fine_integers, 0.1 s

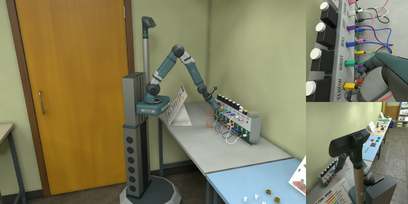R 551 251 157, 44 77 -46, 32 -61 -73, 22, tips 15 22 124, 15 73 125, 6 44 73. Base. Camera 742 -1708 812, -36 89 -30, 93 36 -3
55074,25148,15679,-21177,-1076,-6939,2158,1528,2206,12412,1516,7307,12512,647,4422,7253,0,0,0

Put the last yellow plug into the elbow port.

53447,23521,16719,-21498,-2086,-6794,2350,1553,2096,12408,1512,7529,12510,646,4410,7316,0,0,0
